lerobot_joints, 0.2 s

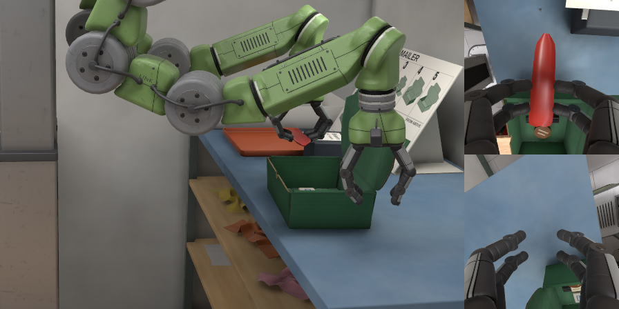R joints 18 -26 83 61 61 -146 -116, 465 -312 125, 11 0 -99, -92 38 -10, 45, tips 18 -30 147, 18 31 146, -18 31 146, -18 -30 147. L joints -11 -24 83 55 118 150 -56, 463 122 103, 0 0 -100, 100 -10 0, 26, tips 18 22 130, 18 -20 130, -18 -23 130, -18 23 130. Torso joints 741. Base. Camera -69 -1469 531, 22 94 -27, 97 -22 5
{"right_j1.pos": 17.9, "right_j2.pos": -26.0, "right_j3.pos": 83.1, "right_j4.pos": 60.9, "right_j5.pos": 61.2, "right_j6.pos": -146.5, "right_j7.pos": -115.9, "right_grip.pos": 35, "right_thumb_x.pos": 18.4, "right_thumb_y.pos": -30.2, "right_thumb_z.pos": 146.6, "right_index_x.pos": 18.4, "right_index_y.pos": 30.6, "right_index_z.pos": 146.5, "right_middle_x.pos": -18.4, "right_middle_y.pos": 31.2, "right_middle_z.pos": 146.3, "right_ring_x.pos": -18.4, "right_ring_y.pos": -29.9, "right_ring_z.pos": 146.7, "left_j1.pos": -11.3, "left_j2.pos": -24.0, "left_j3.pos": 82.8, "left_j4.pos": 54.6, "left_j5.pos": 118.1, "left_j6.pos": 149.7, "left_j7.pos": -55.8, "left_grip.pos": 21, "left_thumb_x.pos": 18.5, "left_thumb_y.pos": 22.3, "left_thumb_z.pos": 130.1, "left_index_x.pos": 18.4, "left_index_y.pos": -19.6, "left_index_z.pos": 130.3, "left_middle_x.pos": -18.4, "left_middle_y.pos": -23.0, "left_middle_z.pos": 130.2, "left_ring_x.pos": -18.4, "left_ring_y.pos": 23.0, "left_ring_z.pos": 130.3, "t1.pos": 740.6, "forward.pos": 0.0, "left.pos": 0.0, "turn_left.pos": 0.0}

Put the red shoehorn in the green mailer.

{"right_j1.pos": 17.9, "right_j2.pos": -26.0, "right_j3.pos": 83.1, "right_j4.pos": 60.9, "right_j5.pos": 61.2, "right_j6.pos": -146.5, "right_j7.pos": -115.9, "right_grip.pos": 35, "right_thumb_x.pos": 18.4, "right_thumb_y.pos": -30.8, "right_thumb_z.pos": 146.2, "right_index_x.pos": 18.4, "right_index_y.pos": 30.2, "right_index_z.pos": 146.4, "right_middle_x.pos": -18.4, "right_middle_y.pos": 31.2, "right_middle_z.pos": 146.2, "right_ring_x.pos": -18.4, "right_ring_y.pos": -29.4, "right_ring_z.pos": 146.7, "left_j1.pos": -16.2, "left_j2.pos": -21.5, "left_j3.pos": 81.0, "left_j4.pos": 54.3, "left_j5.pos": 117.6, "left_j6.pos": 150.6, "left_j7.pos": -51.6, "left_grip.pos": 9, "left_thumb_x.pos": 18.5, "left_thumb_y.pos": 21.5, "left_thumb_z.pos": 129.3, "left_index_x.pos": 18.4, "left_index_y.pos": -16.7, "left_index_z.pos": 129.4, "left_middle_x.pos": -18.4, "left_middle_y.pos": -20.3, "left_middle_z.pos": 129.4, "left_ring_x.pos": -18.4, "left_ring_y.pos": 19.7, "left_ring_z.pos": 129.1, "t1.pos": 740.6, "forward.pos": 0.1, "left.pos": 0.0, "turn_left.pos": 0.0}
